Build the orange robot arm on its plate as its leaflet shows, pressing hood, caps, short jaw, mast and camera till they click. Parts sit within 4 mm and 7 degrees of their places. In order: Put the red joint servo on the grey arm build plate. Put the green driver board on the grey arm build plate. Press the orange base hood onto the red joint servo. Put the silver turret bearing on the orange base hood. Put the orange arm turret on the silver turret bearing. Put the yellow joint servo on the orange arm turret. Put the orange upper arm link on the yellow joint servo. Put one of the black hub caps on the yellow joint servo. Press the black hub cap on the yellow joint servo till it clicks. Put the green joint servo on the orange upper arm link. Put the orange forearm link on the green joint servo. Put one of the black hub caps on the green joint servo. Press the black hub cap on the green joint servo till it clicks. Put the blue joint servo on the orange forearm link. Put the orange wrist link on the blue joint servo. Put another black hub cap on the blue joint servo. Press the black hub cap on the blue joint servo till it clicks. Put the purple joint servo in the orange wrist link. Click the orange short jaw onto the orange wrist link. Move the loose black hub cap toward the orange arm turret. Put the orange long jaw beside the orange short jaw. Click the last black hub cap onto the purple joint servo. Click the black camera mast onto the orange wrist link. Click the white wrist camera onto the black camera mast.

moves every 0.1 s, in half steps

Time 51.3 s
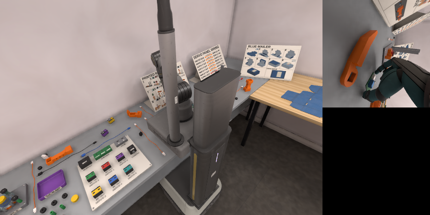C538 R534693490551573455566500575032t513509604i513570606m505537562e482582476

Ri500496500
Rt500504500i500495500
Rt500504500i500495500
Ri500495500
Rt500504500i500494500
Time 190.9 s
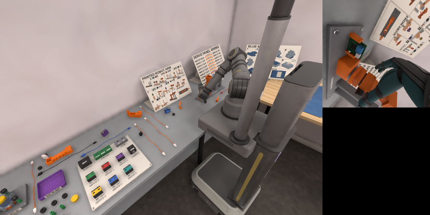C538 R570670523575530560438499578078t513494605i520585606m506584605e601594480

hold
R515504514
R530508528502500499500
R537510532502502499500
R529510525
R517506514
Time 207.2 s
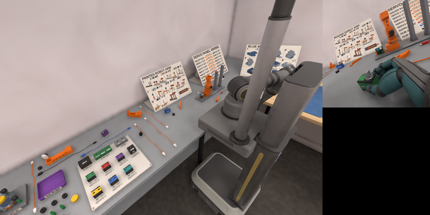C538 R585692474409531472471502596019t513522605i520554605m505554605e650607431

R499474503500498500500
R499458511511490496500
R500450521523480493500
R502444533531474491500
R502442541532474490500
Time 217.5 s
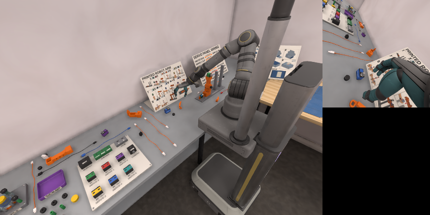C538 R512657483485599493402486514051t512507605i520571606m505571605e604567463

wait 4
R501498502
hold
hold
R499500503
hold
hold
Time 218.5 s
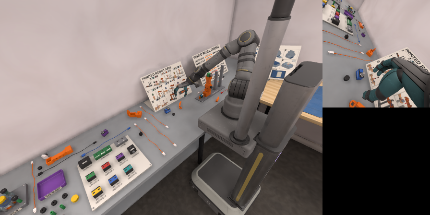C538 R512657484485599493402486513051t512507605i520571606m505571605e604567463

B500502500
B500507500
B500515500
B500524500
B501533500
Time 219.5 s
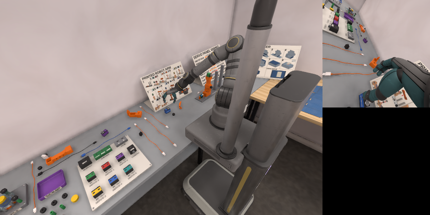C538 R491657467485599493402486513051t512507605i520571606m505571605e580567444

B501569500
B501572500
B501574500
B501575500
B501575500
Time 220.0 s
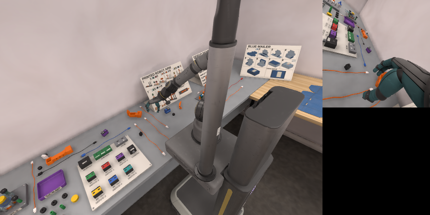C538 R459657442485599493402486513051t512507605i520571606m505571605e551567421

B501575499
B501573499
B501570500
B501566500
B500562500
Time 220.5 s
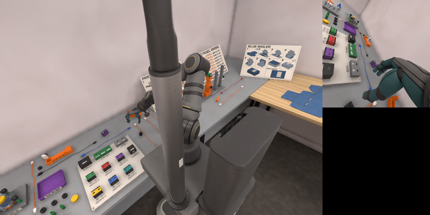C538 R430657420485599494402486514051t512507605i520571606m505571605e522567399

B500556500
B501550500
B501543499
B500535499
B500527500
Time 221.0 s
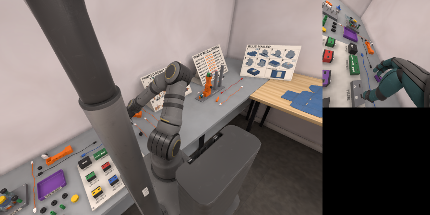C538 R412657406485599494402486514051t512507605i520571606m505571605e503567384

B500519500
B500511500
B503503500
B513500500
R501500504 B527499500
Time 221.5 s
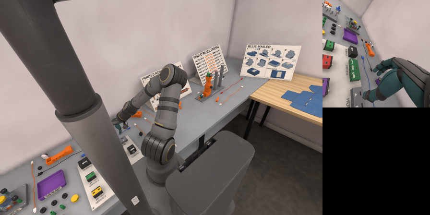C538 R407657402485599494402485514051t512507605i520571606m505571605e498567382

B541499500
B553499500
B560499500
B564499500
B563499499
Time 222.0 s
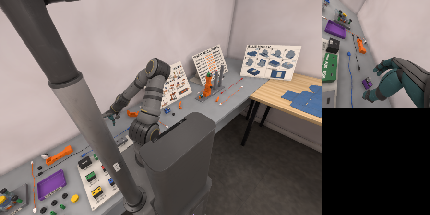C538 R390657424485599494402486514051t512507605i520571606m505571605e482567403

B559500499
B552500500
B541500500
B528499500
B513500500
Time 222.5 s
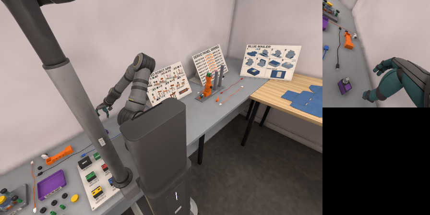C538 R375657444485599493402486514051t512507605i520571606m505571605e467567422

hold
hold
hold
hold
R468494485489506497500
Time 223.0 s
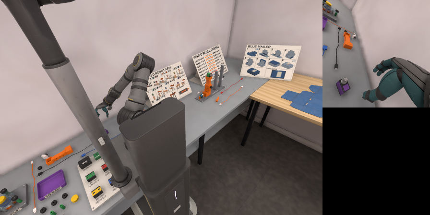C538 R374657444485599494402486514051t512507605i520571606m505571605e466567422

R437490467477514493500
R408494453472518490500
R401506451474522491500
R397516450477522493500
R395524451477524494500
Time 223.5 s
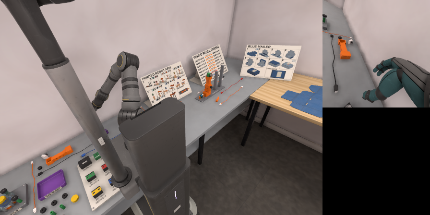C538 R357658434489597477404496529051t512507605i520571606m505571605e446563422

R395528451479526494500
R396530448482530495500
R403532444484532496500
R408534440487534500500
R415538434490536501500
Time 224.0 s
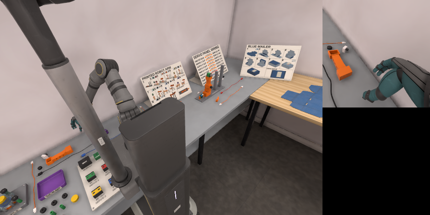C538 R334665422485593466413505550051t512507605i520571606m505571605e421566417

R417538427492536502500e417534469
R421538422493536504500e425542473
R428538422495536506500e430548478
R440538428498532507500e439550479
R453536437500528508500
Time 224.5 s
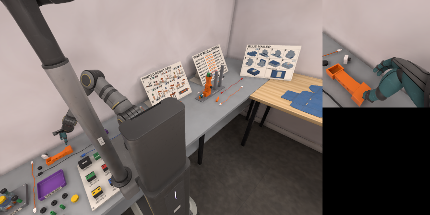C538 R316673405473590467430506571051t512507605i520571606m505571605e404575411

R469534455500522506500
R481528472500516506500
R492518488499510504500
R497508497
hold
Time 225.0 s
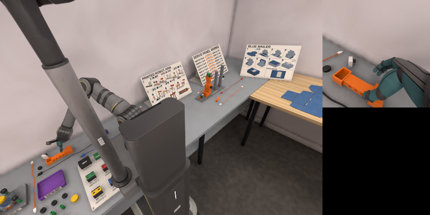C538 R311679399466589470439503579051t512507605i520571606m505571605e398582409

hold
hold
R499524498
R494546495
R494556494
R494546494
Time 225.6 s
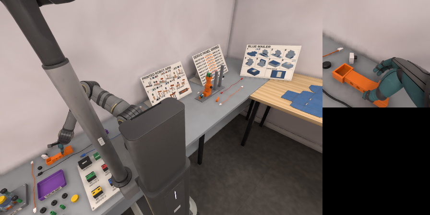C538 R310686398466589470439503579051t512507605i520571606m505571605e395587409

R496532495
R497524497
R499514498
R500506500
hold
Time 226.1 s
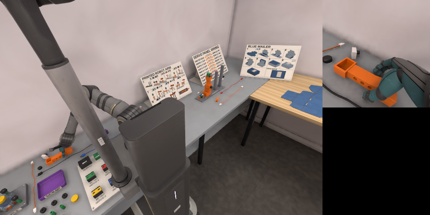C538 R309691397466589470439503579051t512507605i520571606m505571605e393592409

hold
Rt500502500i500498500m500497500
Rt500504500i500495500m500495500
hold
Rt500504500i500495500m500495500
Rt500504500i500495500m500495500
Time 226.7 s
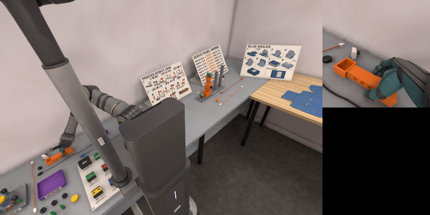C538 R309691397466589470439503579043t512511605i520566606m505566605e393592409

Rt500504500i500495500m500495500
Rt500504500i500494500m500495500
Rt500504500i500494500m500495500
Rt500505500i500494500m500495500
Rt500505500i500494500m500495500
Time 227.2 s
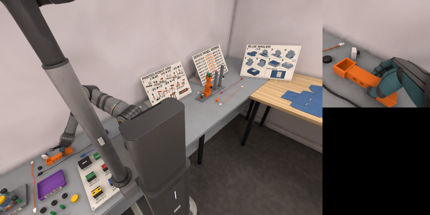C538 R309691397466589470439503579029t512517605i520558606m505558605e393592409

Rt500506500i500494500m500495500
Rt500501500i499499500m500495500
Rt501508498i499496498m500498499
Rt502519495i498490497m500494497
Rt503530489i498486495m500489494
Rt503531488i498484494m499487494
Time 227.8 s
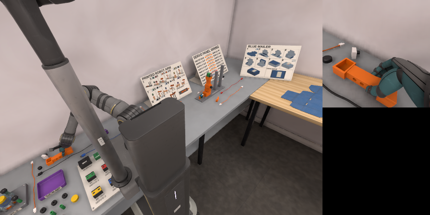C538 R309691397466589470439503579023t513520604i520555605m505555605e393592409

Ri498483494m499486494
hold
hold
hold
hold
hold
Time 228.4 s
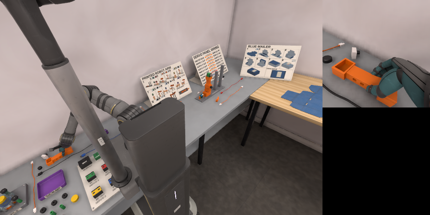C538 R309691397466589470439503579022t512520604i521555605m505555605e393592409

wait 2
R503484501
R505468503499502498500
R515452514498514494500
R527446527498528488500
R545444545497538484500
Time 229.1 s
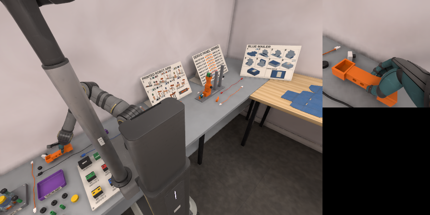C538 R311684399466590472445505583022t512520604i521555605m505555605e395585407

R561446556498540482500e536442501
R575450567499542484500e543444510
R584452568502542485500
R588454569504542484500
R593456570505542484500
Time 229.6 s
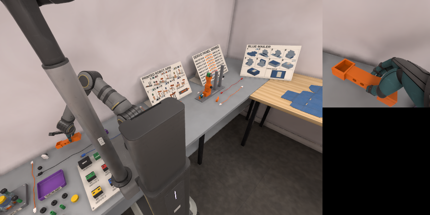C538 R328673413470594482475510596022t512520604i521555605m505555605e404572408

R595458571506542486500
R597458570507544487500t505530488
R600458572507544489500
R603458571507542489500
R605460570509542489500
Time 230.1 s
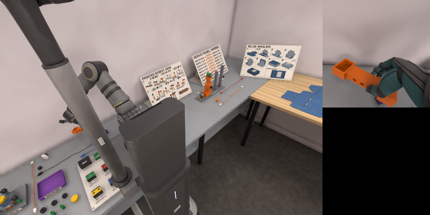C538 R350664428475597496509506599022t513520604i521555605m505555605e415562406

R602460567509542489500
R602462567510542491500
R602462565510542493500
R606464564510542493500
R609466562510542493500
